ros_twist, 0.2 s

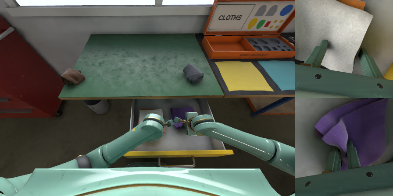R 383 -219 680, 39 1 -92, 92 1 39, 13. L 339 -13 702, 24 3 -97, -97 0 -24, 65. Base. Head 0 57. Camera 169 0 1280, 54 0 -84, 0 -100 0

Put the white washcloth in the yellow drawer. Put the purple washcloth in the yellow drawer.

right_twist: {linear: {x: 0.046, y: -0.004, z: 0.001}, angular: {x: 0.00, y: 0.00, z: 0.00}}
right_gripper: {position: 0.008}
left_twist: {linear: {x: -0.024, y: 0.000, z: 0.005}, angular: {x: -0.01, y: 0.24, z: -0.02}}
left_gripper: {position: 0.078}
cmd_vel: {linear: {x: 0.000, y: 0.000}, angular: {z: 0.00}}
head: {pan: 0.00, tilt: 0.00}
